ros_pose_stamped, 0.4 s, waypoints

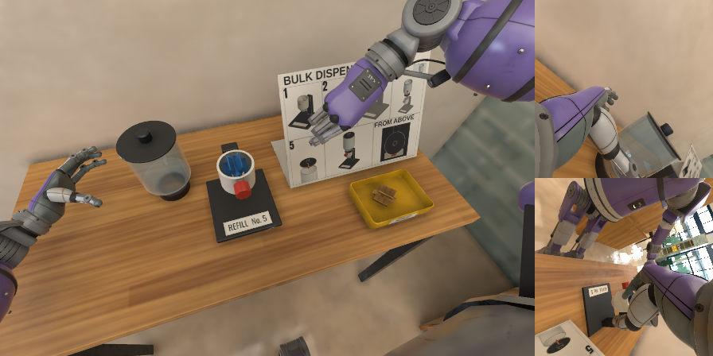R 395 -249 1050, 39 25 -89, -54 84 0, 21, tips 15 22 125, 15 72 125, 6 44 74, -10 40 66. L 555 205 944, 5 -100 0, -100 -5 0, 96, tips 14 32 111, 20 -126 110, 4 -121 112, -14 -111 114. Base. Head -22 55. Camera 119 -27 1375, 54 -21 -82, -37 -93 0
right_pose: {position: {x: 0.3946, y: -0.2493, z: 1.0501}, orientation: {x: -0.274, y: 0.932, z: 0.068, w: 0.229}}
right_gripper: {position: 0.0214}
right_thumb: {thumb_x: 0.0148, thumb_y: 0.0215, thumb_z: 0.1246}
right_index: {index_x: 0.0150, index_y: 0.0722, index_z: 0.1250}
right_middle: {middle_x: 0.0060, middle_y: 0.0437, middle_z: 0.0739}
right_ring: {ring_x: -0.0099, ring_y: 0.0400, ring_z: 0.0658}
left_pose: {position: {x: 0.5554, y: 0.2055, z: 0.9436}, orientation: {x: 0.512, y: -0.489, z: 0.512, w: 0.487}}
left_gripper: {position: 0.0960}
left_thumb: {thumb_x: 0.0139, thumb_y: 0.0325, thumb_z: 0.1108}
left_index: {index_x: 0.0205, index_y: -0.1260, index_z: 0.1101}
left_middle: {middle_x: 0.0039, middle_y: -0.1214, middle_z: 0.1121}
left_ring: {ring_x: -0.0140, ring_y: -0.1110, ring_z: 0.1141}
base: {forward: 0.0000, left: 0.0000, turn_left: 0.000}
head: {pan: -0.380, tilt: 0.953}

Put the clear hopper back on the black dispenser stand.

right_pose: {position: {x: 0.3949, y: -0.2494, z: 1.0498}, orientation: {x: -0.274, y: 0.932, z: 0.068, w: 0.229}}
right_gripper: {position: 0.0205}
right_thumb: {thumb_x: 0.0149, thumb_y: 0.0221, thumb_z: 0.1237}
right_index: {index_x: 0.0154, index_y: 0.0723, index_z: 0.1250}
right_middle: {middle_x: 0.0060, middle_y: 0.0439, middle_z: 0.0743}
right_ring: {ring_x: -0.0099, ring_y: 0.0401, ring_z: 0.0650}
left_pose: {position: {x: 0.5559, y: 0.1956, z: 0.9427}, orientation: {x: 0.512, y: -0.489, z: 0.512, w: 0.487}}
left_thumb: {thumb_x: 0.0148, thumb_y: 0.0359, thumb_z: 0.1066}
left_index: {index_x: 0.0212, index_y: -0.1297, index_z: 0.1073}
left_middle: {middle_x: 0.0042, middle_y: -0.1301, middle_z: 0.1079}
left_ring: {ring_x: -0.0127, ring_y: -0.1308, ring_z: 0.1042}
base: {forward: 0.0003, left: 0.0004, turn_left: 0.000}
